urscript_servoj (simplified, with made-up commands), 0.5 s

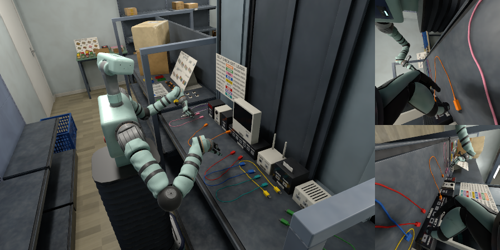R joints 14 68 -16 131 71 -57 -23, 436 -257 118, 67 -18 -72, 25 97 0, 14, tips 13 21 104, 13 58 106, 6 36 62. L joints 25 31 3 96 118 -109 -78, 484 224 76, 62 -34 -71, 48 88 0, 17, tips 13 -18 104, 13 -60 105, 5 -37 62. Torso joints 387. Base. Camera -10 -1087 882, 27 80 -53, 93 -36 -7
right: servoj([0.2462, 1.1921, -0.2757, 2.2780, 1.2381, -0.9984, -0.3985])
right: rq_move(210)
right: set_thumb([0.013, 0.021, 0.104])
right: set_index([0.013, 0.058, 0.106])
right: set_middle([0.006, 0.036, 0.062])
left: servoj([0.4282, 0.5463, 0.0544, 1.6723, 2.0578, -1.9045, -1.3540])
left: rq_move(200)
left: set_thumb([0.013, -0.018, 0.104])
left: set_index([0.013, -0.060, 0.105])
left: set_middle([0.005, -0.037, 0.062])
set_torso([0.387])
set_base([0.000, 0.000, 0.0000])

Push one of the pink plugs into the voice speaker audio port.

right: set_thumb([0.013, 0.020, 0.104])
right: set_index([0.013, 0.058, 0.105])
right: set_middle([0.005, 0.037, 0.062])
left: servoj([0.4353, 0.5123, 0.1222, 1.6891, 1.7560, -1.7258, -1.2311])
left: rq_move(199)
left: set_thumb([0.013, -0.018, 0.105])
left: set_index([0.013, -0.060, 0.106])
set_base([0.000, 0.000, 0.0001])
